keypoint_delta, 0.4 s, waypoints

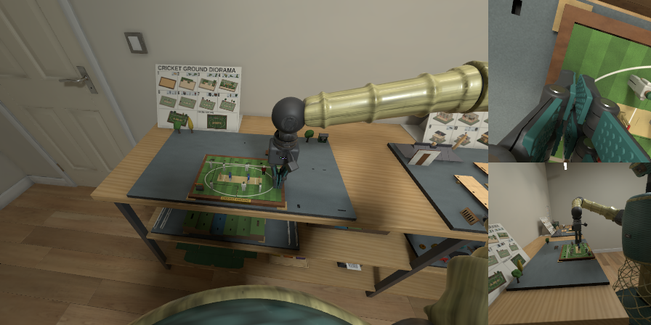R 111 450 416, 0 100 0, -99 0 13, 3. Base. Head -7 42. Camera 512, 0 67 74, 100 0 0

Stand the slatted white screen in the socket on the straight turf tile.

R500500500515500498485500502 B500500500 E500500
